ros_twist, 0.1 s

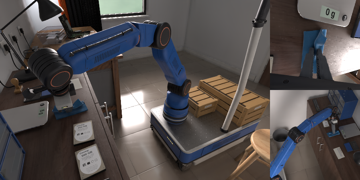R 1049 149 805, 1 -50 -86, 3 -86 50, 9. Camera 992 738 1217, -33 -78 -54, -91 41 -2

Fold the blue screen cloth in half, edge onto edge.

twist: {linear: {x: -0.002, y: 0.012, z: 0.000}, angular: {x: 0.00, y: 0.00, z: 0.00}}
gripper: {position: 0.016}
